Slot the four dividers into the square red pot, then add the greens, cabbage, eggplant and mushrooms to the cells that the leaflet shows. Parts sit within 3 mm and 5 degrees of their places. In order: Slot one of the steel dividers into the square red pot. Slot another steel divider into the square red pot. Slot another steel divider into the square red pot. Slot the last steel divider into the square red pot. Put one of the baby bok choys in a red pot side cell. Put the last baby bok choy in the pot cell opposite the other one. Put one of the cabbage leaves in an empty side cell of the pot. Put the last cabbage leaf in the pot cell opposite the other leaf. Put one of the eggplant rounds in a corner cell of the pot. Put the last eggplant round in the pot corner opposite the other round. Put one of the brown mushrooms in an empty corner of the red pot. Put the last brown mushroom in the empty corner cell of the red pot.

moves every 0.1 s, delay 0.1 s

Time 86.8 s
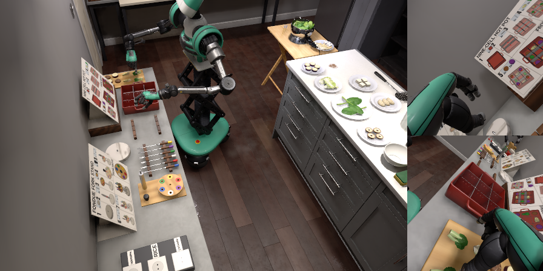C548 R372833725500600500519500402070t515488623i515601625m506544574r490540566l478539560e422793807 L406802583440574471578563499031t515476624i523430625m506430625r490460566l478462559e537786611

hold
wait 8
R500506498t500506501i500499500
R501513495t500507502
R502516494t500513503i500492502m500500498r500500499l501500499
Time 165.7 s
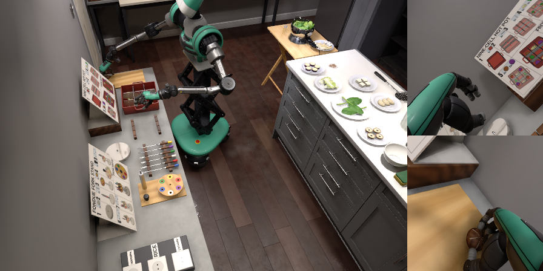C548 R313856726500600500422500437024t517520606i516575608m506544565r490542557l478541552e402785780 L406802584440574471578563499031t515476624i523430625m506430625r490460566l478462559e537786611

R501486500
R500488500
R500494500
hold
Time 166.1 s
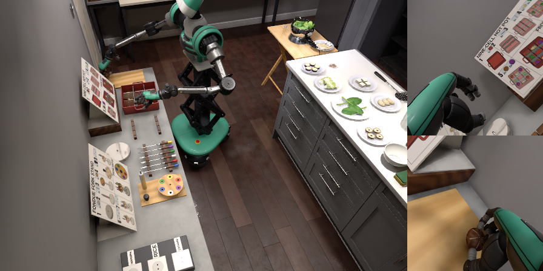C548 R313851726500600500422500437024t517520606i517574608m506544564r490542557l478541552e402784783 L406802584440574471578563499031t515476624i523430625m506430625r490460566l478462559e537786611

hold
R500499500
hold
hold
R500499500
hold
R500499500
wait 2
R505482497501499499500
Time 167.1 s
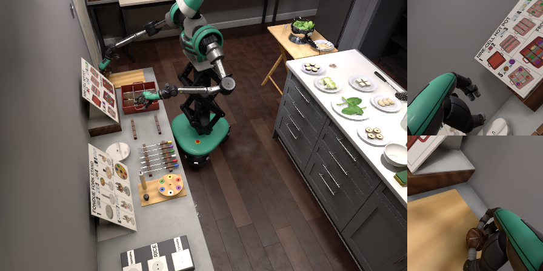C548 R313851726500600500422500437024t517520606i517574608m506544564r490542557l478541552e402784783 L406802583440574471578563499031t515476624i523430625m506430625r490460566l478462559e537786611

R511466494501498499500e498487517
R518464492501497499500
R525472490502497498500
R533483485503497497500
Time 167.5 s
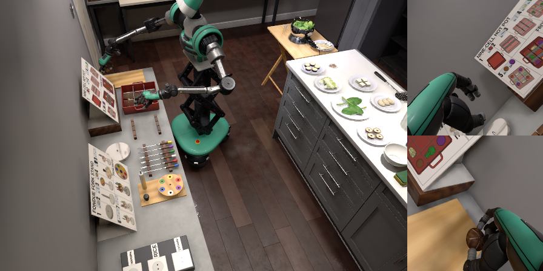C548 R318839723501600502424502435024t517520606i517574608m506544564r490542557l478541552e401780789 L406802583440574471578563499031t515476624i523430625m506430625r490460566l478462559e537786611

R540492481503496496500i500496499l500501500
R545497479502496496500
R547499479502496497500i500495499
R548501479503496497500t500504500
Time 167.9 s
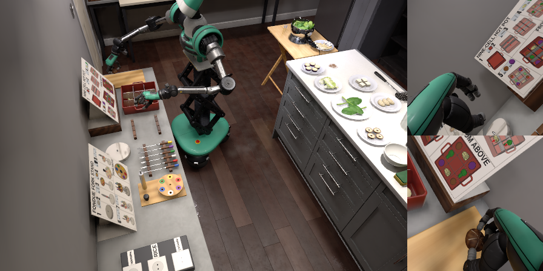C548 R336835715505600506428507431024t517520606i516574607m506544564r490542557l478541552e403780795 L406802583440574471578563499031t515476624i523430625m506430625r490460566l478462559e537786611

R547501479503496497500
R547501479503496497500
R547501479503496496500e500503497
R547501479503496496500
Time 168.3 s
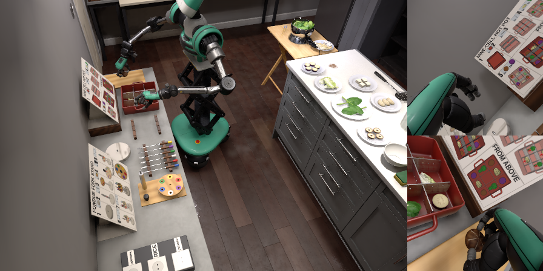C548 R357836706508599511433513427024t517520607i516573608m506544564r490542557l478542552e405782796 L406802583440574471578563499031t515476624i523430625m506430625r490460566l478462559e537786611

R547501480503496497500
R547501480503496497500
R547502479503496497500
R546501479503496497500
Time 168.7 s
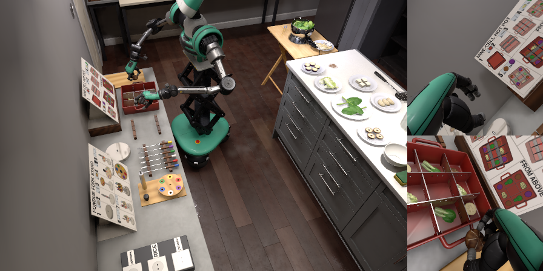C548 R377836697511598515438519424024t517520607i516573608m506544564r490542557l478542552e405784792 L406802584440574471578563499031t515476624i523430625m506430625r490460566l478462559e537786611

R546501479502496497500
R546500479502496497500
R543500481503497497500
R527500488502498498500
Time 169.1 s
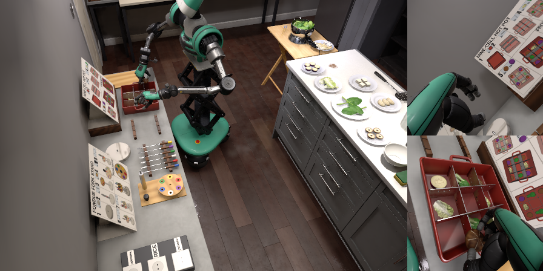C548 R398837688514597520443524421024t517520607i516573608m506544564r490542557l478542552e406789784 L406802583440574471578563499031t515476624i523430625m506430625r490460566l478462559e537786611

R509500496
hold
hold
hold
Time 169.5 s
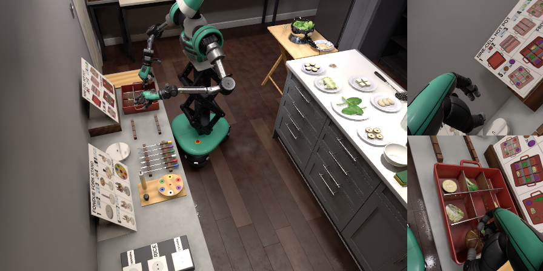C548 R402837686515597521444526421024t517520607i516573608m506544564r490542557l478542552e406791780 L406802583440574471578563499031t515476624i523430625m506430625r490460566l478462559e537786611

hold
R500500500
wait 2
R501514501
R502526501e504505503
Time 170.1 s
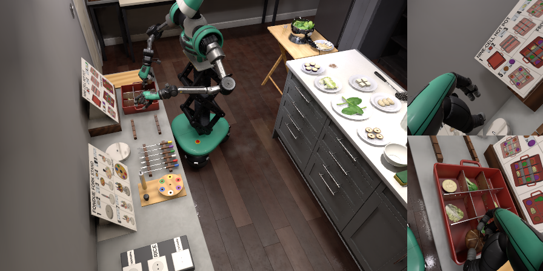C548 R402837686515597521444526421024t517520607i516573608m506544564r490542557l478542552e406791780 L406802583440574471578563499031t515476624i523430625m506430625r490460566l478462559e537786611

R503526501
R501518501t499503499i500497499
R500510500t500501500i500499500
R500503500t500499500i500501500
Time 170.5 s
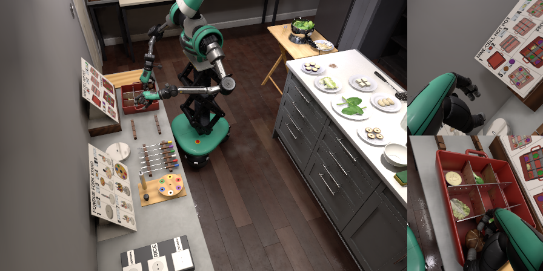C548 R403847686515597521444526421024t516520607i516573608m506544564r490542557l478542552e408794781 L406802583440574471578563499031t515476624i523430625m506430625r490460566l478462559e537786611

Rt500498500i500502500
Rt500497500i500503500
Rt499497500i500503500
Rt498497501i499503500
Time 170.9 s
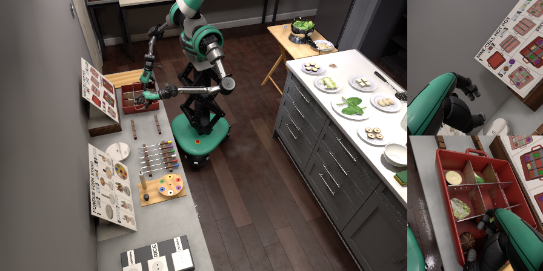C548 R403848686515597521444526421027t516518607i516575608m506544564r490542557l478542552e408794781 L406802583440574471578563499031t515476624i523430625m506430625r490460566l478462559e537786611

Rt498497501
Ri499502500
Rt500498500i500502500
hold
Rt501499500
R500499500t502499500i499502500
R500498500
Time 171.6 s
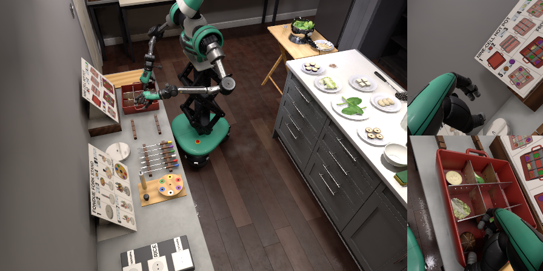C548 R403848686515597521444526421031t514515608i516577608m506544564r490542557l478542552e408794781 L406802584440574471578563499031t515476624i523430625m506430625r490460566l478462559e537786611

R500494500t502499500i499502500
R500481500t502500500
R500467500t501501500i500499500m500499503r500500502l500500502
R497461501500500501500t500502500m500500506r500499504l500500503
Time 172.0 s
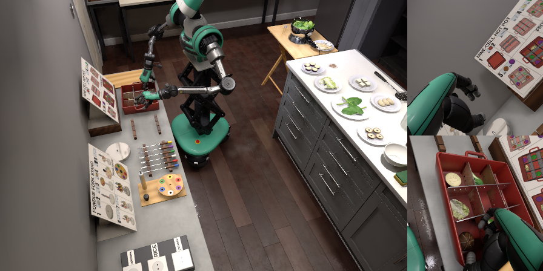C548 R403844686515597521444526421033t516514608i516579608m506544564r490542557l478542552e407793781 L406802583440574471578563499031t515476624i523430625m506430625r490460566l478462559e537786611

R495461503500500501500t499500500i500499500m500500506l501498505
R491462507497500504500t499500500m500500506r500497504l500499503
R486462510494499507500t499498501i500502502m500500504r500498504
R480463514493499510500m500500503l500500502e495481524
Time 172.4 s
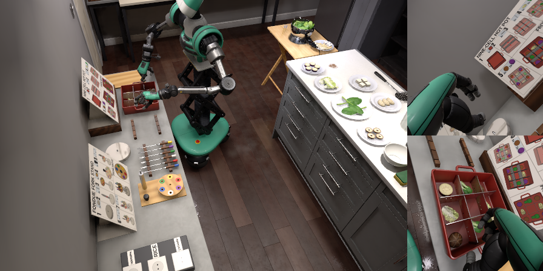C548 R400827688512598519443522421031t516515608i516578608m506544571r490541561l478540557e404788783 L406802583440574471578563499031t515476624i523430625m506430625r490460566l478462559e537786611

R476465518492500512500t499497503i499503504
R473465520491500512500t499498503m500500501r500501501
R472466520491499512500t499498503i499502503r500501501
R473466520491499512500t500499503i500501503r500501501l501499501
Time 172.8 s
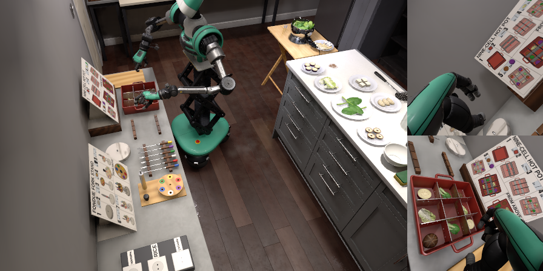C548 R390811695495600507442502419035t515512610i515582612m506544574r490539565l478540558e404780795 L406802583439574471578563499031t515476624i523430625m506430625r490460566l478462559e537786611

R476468518492499511500t500499502i500501502
R485480511495500507500r500500501
hold
R499500500500500500500
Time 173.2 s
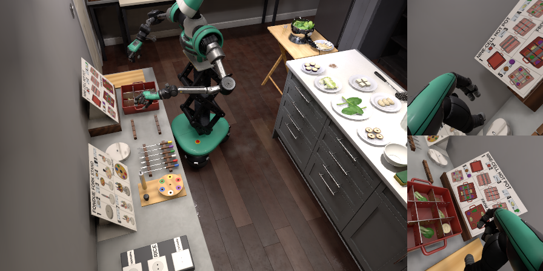C548 R380799701480598496444485419037t515511613i515583614m506544574r490540566l479539559e407773807 L406802584439574471578563499031t515476624i523430625m506430625r490460566l478462559e537786611

hold
hold
hold
hold
